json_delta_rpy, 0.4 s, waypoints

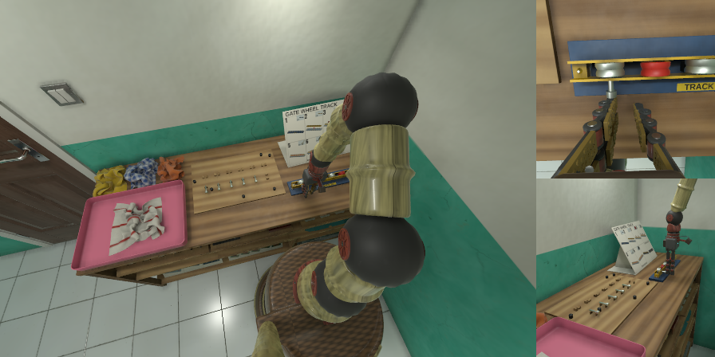R 442 -134 48, 0 0 -100, 0 -100 0, 23. Base. Camera 43 173 932, 50 -13 -85, -25 -97 0

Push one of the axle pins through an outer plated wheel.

{"arm": {"position": {"x": 9.0, "y": 0.5, "z": 0.3}, "rotation": {"roll": 0.0, "pitch": -0.1, "yaw": 0.0}}, "base": {"forward": 0.0, "left": -0.1, "turn_left": 0.0}}
